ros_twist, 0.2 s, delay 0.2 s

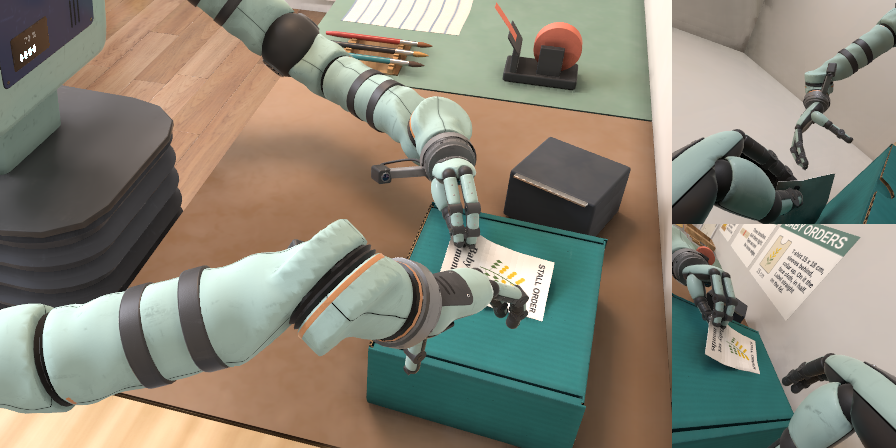R 634 -233 149, 11 24 -96, 73 64 25, 81, tips 13 -9 104, 18 85 105, 3 88 105. L 611 -72 125, 33 -80 -50, -19 47 -86, 0, tips 12 -35 104, 17 -45 104, 4 -42 105. Base. Camera 657 -693 642, -22 74 -63, 96 28 0

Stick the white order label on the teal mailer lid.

right_twist: {linear: {x: 0.025, y: 0.076, z: -0.009}, angular: {x: 0.03, y: 0.18, z: -0.46}}
right_gripper: {position: 0.046}
right_thumb: {thumb_x: 0.001, thumb_y: 0.037, thumb_z: 0.002}
right_index: {index_x: 0.000, index_y: -0.022, index_z: 0.000}
right_middle: {middle_x: 0.000, middle_y: -0.036, middle_z: 0.000}
left_twist: {linear: {x: 0.000, y: 0.000, z: 0.000}, angular: {x: 0.00, y: 0.00, z: 0.00}}
left_gripper: {position: 0.000}
left_thumb: {thumb_x: 0.000, thumb_y: 0.000, thumb_z: 0.000}
left_index: {index_x: 0.000, index_y: 0.000, index_z: 0.000}
left_middle: {middle_x: 0.000, middle_y: 0.000, middle_z: 0.000}
cmd_vel: {linear: {x: 0.000, y: 0.000}, angular: {z: 0.00}}
